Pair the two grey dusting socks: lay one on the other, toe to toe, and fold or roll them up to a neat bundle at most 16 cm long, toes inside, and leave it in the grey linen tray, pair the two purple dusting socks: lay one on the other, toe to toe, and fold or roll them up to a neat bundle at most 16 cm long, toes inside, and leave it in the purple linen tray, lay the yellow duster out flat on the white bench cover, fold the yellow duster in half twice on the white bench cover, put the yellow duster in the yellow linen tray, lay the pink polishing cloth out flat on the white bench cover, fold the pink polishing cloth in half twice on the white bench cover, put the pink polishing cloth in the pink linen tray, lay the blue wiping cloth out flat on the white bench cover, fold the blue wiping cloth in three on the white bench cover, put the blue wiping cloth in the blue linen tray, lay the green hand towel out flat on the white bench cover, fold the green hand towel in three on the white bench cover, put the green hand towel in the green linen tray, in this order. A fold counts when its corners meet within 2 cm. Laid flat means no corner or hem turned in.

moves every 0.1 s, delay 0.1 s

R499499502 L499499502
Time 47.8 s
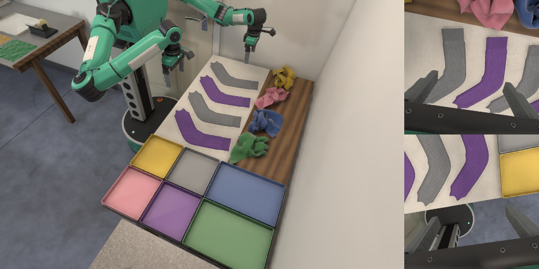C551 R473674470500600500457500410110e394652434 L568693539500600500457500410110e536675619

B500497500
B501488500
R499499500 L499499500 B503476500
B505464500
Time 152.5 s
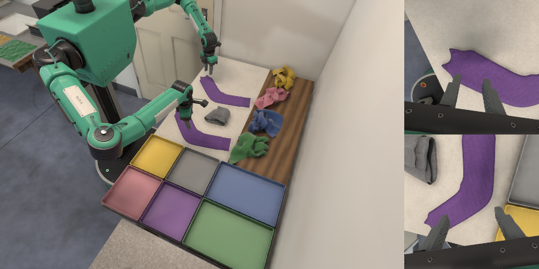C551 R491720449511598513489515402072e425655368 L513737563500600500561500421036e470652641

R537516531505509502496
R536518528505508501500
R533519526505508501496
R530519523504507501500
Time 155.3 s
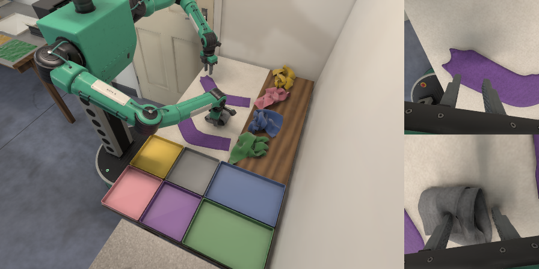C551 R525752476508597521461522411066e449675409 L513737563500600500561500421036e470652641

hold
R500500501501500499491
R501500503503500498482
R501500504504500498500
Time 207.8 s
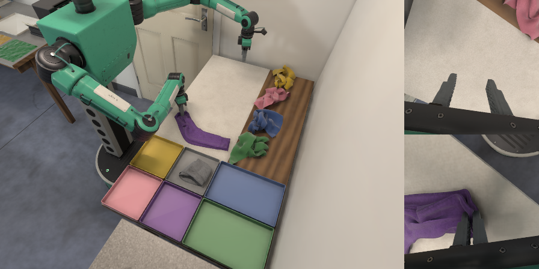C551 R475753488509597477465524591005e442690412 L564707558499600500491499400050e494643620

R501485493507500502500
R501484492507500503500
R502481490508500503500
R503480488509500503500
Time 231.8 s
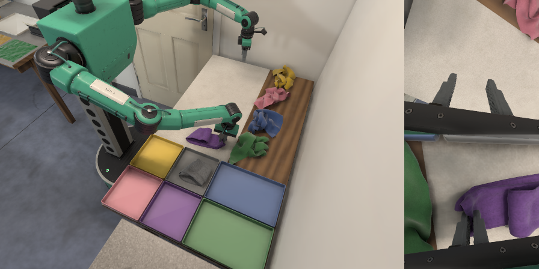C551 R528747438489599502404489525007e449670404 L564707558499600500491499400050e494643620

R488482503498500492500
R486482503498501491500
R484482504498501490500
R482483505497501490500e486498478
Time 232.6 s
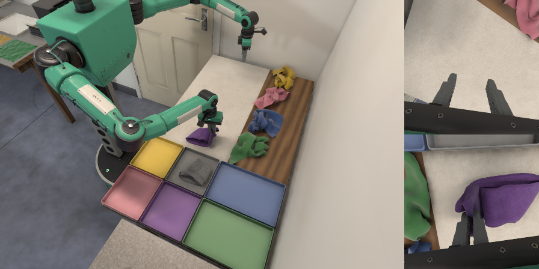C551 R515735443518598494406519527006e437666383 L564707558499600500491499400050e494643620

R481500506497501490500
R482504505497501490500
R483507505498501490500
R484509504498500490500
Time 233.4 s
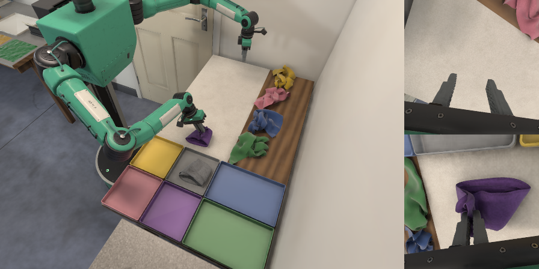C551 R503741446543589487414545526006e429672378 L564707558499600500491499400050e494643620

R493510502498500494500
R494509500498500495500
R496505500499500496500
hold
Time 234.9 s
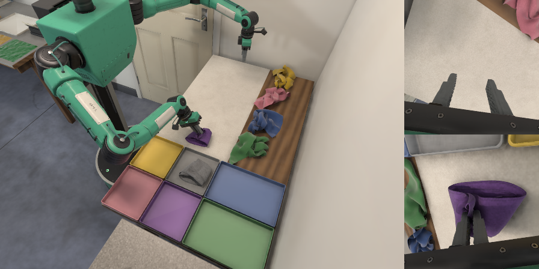C551 R501745447551585485419553525006e427676378 L564707558499600500491499400050e494643620

hold
hold
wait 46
R499499499500500500514
hold
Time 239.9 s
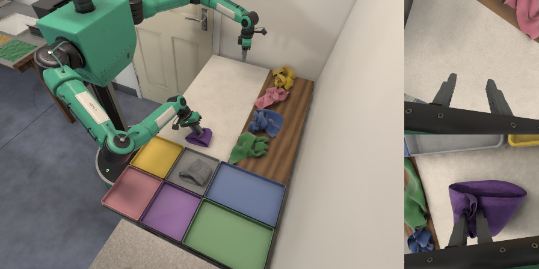C551 R501745447551585484419553525015e427676378 L564707558499600500491499400050e494643620

hold
hold
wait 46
R498499500500500500505
R498498501
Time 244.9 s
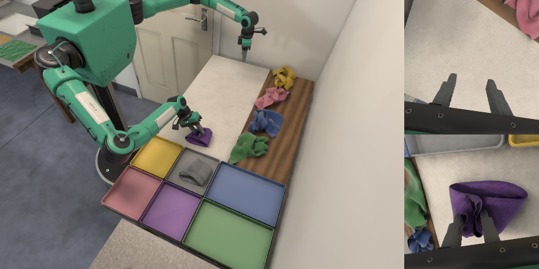C551 R501745447551585484419553525028e427676378 L564707558499600500491499400050e494643620

R497497501500500500497
R497496501
R497495500500500500503
R497495500
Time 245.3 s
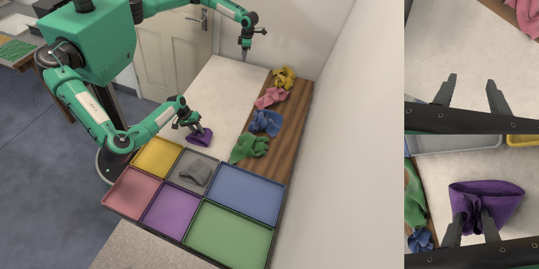C551 R500744447550585484419553525030e427676378 L564707558499600500491499400050e494643620

R496494500
R496494500500499500500
R496494500500496500504
R495494501500491501500
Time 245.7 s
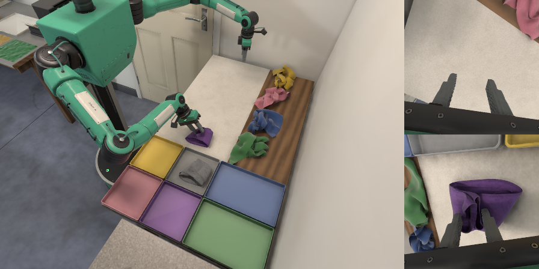C551 R500742448550585485419553524033e427675377 L564707558499600500491499400050e494643620

R495493502499487502500
R496491502499485503500
R495492501499484503504
R495492500498484503500
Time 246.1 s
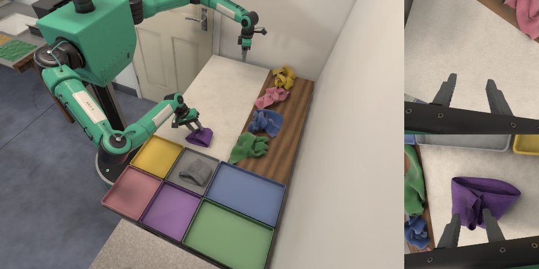C551 R498740448550586492414551510037e426671374 L564707558499600500491499400050e494643620

R494492500498483503500
R495491499499483503500
R495492498499483504504
R496492497499482504500
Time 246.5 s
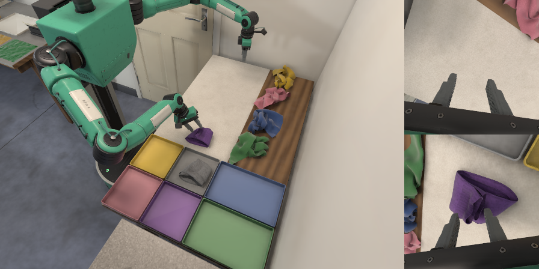C551 R496736448546589503413546485045e424663369 L564707558499600500491499400050e494643620

R497493496499482503500e499479493
R499494494499483503500
R500495493498483503503
R500497493498483503500
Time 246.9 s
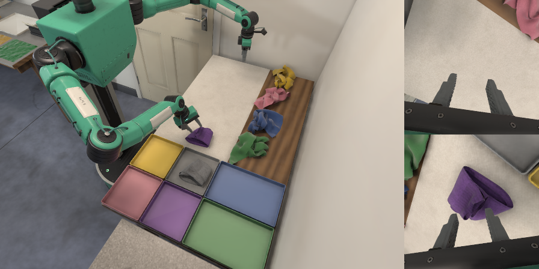C551 R496734447541591511416542465045e423656367 L564707558499600500491499400050e494643620

R501499493499483504500
R502500493499483504500
R502502493499483503504
R501503494498484503500
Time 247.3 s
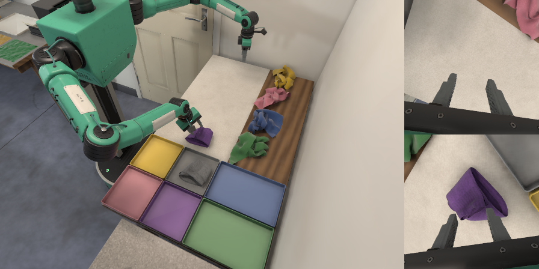C551 R497734444532593518426537444048e423651366 L564707558499600500491499400050e494643620

R501503495498485503500
R501502496499485503500
R501503496499486502504
R502503496499487502500
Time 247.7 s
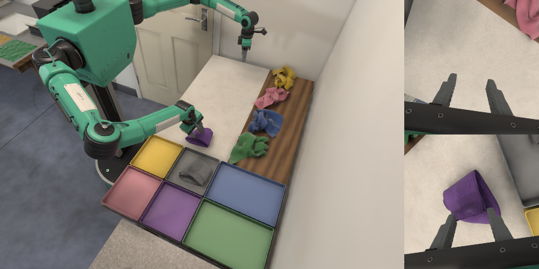C551 R498735442524594523439533428052e425649367 L564707558499600500491499400050e494643620

R501503496499488502500
R501502496499489502500
R501502496499490502504
R500502497499491502500
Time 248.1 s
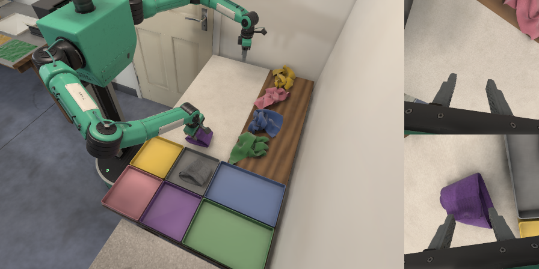C551 R499737440517595525452530418056e426650368 L564707558499600500491499400050e494643620

R500502497499492501500
R499501498499493501500
R499501498500495501500
R499500499
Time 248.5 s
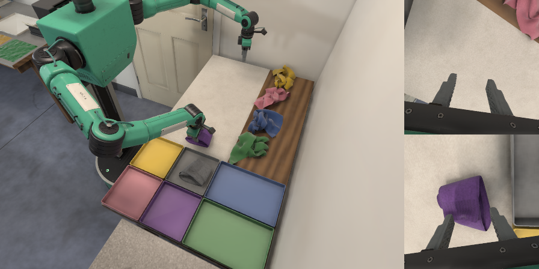C551 R499738439511596525462528412060e427650369 L564707558499600500491499400050e494643620

R499500500500499500505e503498502
R499499500
R499499500500500500497
hold
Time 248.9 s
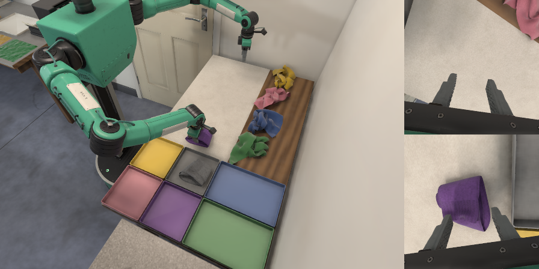C551 R499738439510596526464528411065e428650369 L564707558499600500491499400050e494643620

hold
R500504499500500500496
R501509499501500499493
R502514499
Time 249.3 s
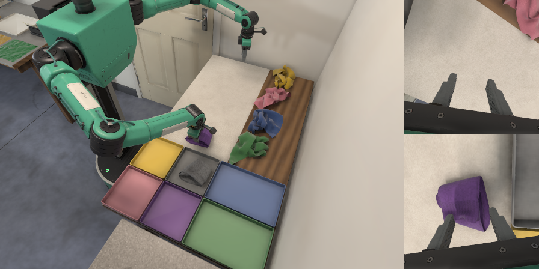C551 R500739439510596526464528411058e428650369 L564707558499600500491499400050e494643620

R503517498502500499500
R503519499502500499500
R503519498
R502516499501500499500
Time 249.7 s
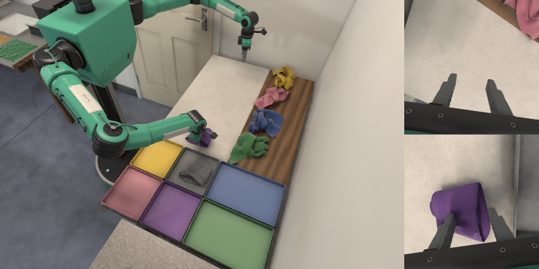C551 R501747439511595528464530412055e428657371 L564707558499600500491499400050e494643620

R500512500501500499490
R500506502503500499500
R501501503505500498489
R500500503506500497500
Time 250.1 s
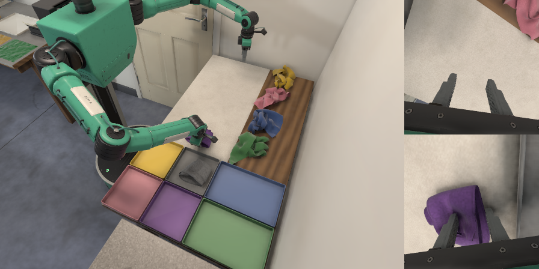C551 R502751439512594531464533413045e428659371 L564707558499600500491499400050e494643620

R499500503507500497493
R500499503508500497500
R500499503509500496494
R500499504510501496500
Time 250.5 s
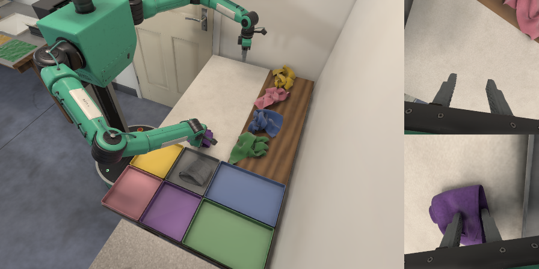C551 R503751441516590541466544417026e423664369 L564707558499600500491499400050e494643620

R500499503509501496494
R500498503506500497500
R500498503502499499496
R500498503
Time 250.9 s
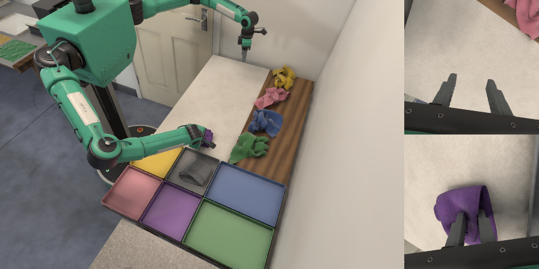C551 R503751442520584550468554422021e420668368 L564707558499600500491499400050e494643620

R500498502500500500496
R499498501
R499498501
hold
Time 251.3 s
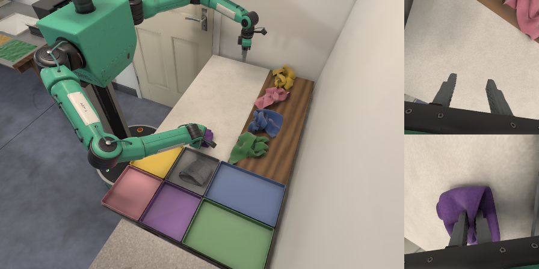C551 R504750443520584550468554422013e420668368 L564707559499600500491499400050e494643620

hold
R499499500500500500493
R499499500500500500493
hold
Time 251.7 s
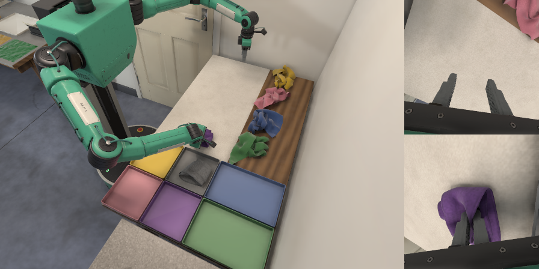C551 R504750443520584550468554422007e420668368 L564707558499600500491499400050e494643620

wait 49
R499494499499500500500
R499488499498500500500
R499483499497500501500
R498480498496500502500e507481500
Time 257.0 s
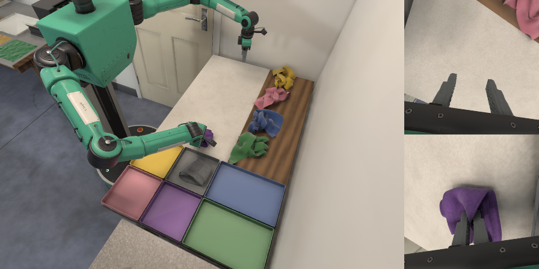C551 R504748443520585549468553422007e421666368 L564707558499600500491499400050e494643620

R498477496495500502500
R497476494495500502500
R495477491495500502500
R495476489495500502500
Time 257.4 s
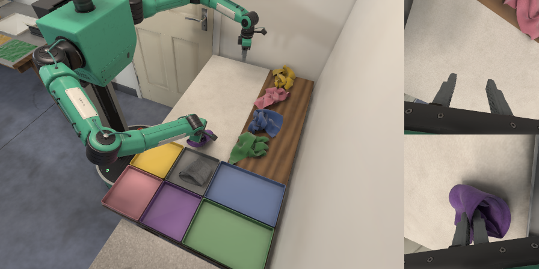C551 R503739441517588544466547418007e422658367 L564707559499600500491499400050e494643620

R495480487495500502500
R495483487496500502500
R496486487496500501500
R496488489497500501500
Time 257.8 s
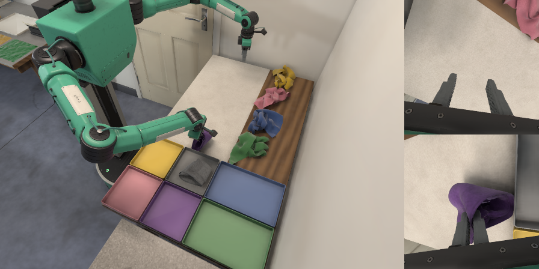C551 R502731436515592537465540415007e421651364 L564707558499600500491499400050e494643620

R496493493
hold
hold
hold
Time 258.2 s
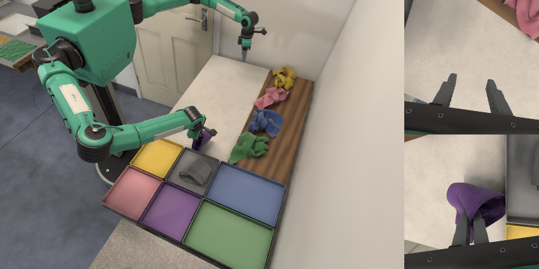C551 R501728433514593535465538414007e420648363 L564707558499600500491499400050e494643620

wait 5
R498497498500501500500
R497495495500503500500
R497493491500505499500
R496493489500506499500
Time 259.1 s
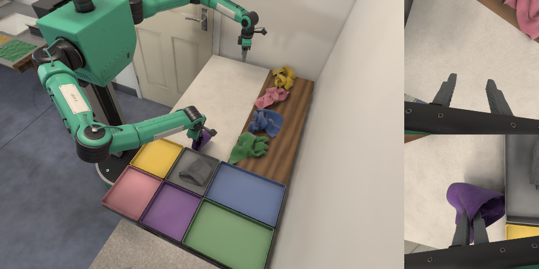C551 R501727433515593535463538415007e419648363 L564707558499600500491499400050e494643620

R495492487500507500500
R494492486500508500500
R494491484500509499500
R492491483501510499500e486492491
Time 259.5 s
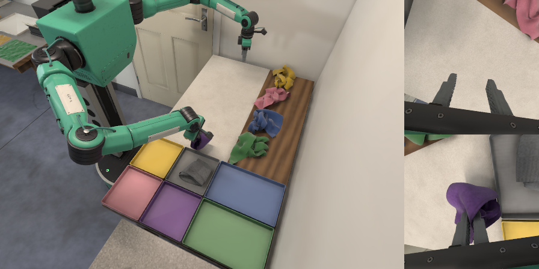C551 R499724428519593533455538419007e415645359 L564707558499600500491499400050e494643620

R492490480501511499500
R491489478501512499500
R490489475500514499500
R489491474500514499500
